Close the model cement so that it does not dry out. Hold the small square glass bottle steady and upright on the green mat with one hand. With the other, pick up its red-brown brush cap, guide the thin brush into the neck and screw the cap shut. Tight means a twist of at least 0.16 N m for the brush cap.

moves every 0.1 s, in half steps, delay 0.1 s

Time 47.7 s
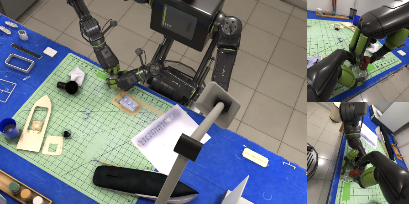C559 R483817476500600500561500421012t514534624i524560625m506560625r490542556l478541551e435774562 L484831475441564548563500578035t515479625i524429625m507428625r490457556l478458551e597816441

R502496500498538500500
R502496500500538502500
R504496499500538502500
R504498499500538500500
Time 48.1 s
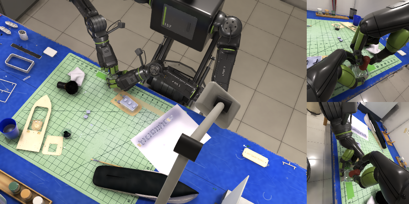C559 R483817476500600500537500407012t515534624i524560625m506560625r490542556l478541551e435773563 L484831475441565548563500578035t515479625i524429625m507428625r490457556l478458551e597816441

R502498502500538500500
R502496502500536500500
R504496499500534500500e501490487
R504496499500528500500t507528488m499485492r499501500 Lm499512496
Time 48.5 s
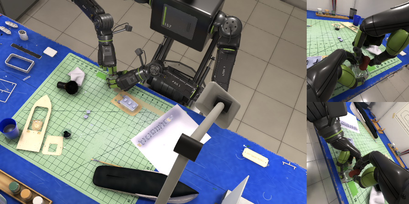C559 R483817476500600500511500401012t515533624i524560625m506560625r490542556l478541551e435772562 L484831475441565548563500578035t515479625i524429625m507428625r490457556l478458551e597816441

R502496502500522500500
R502498502500514500500
R502498502500508500500
hold
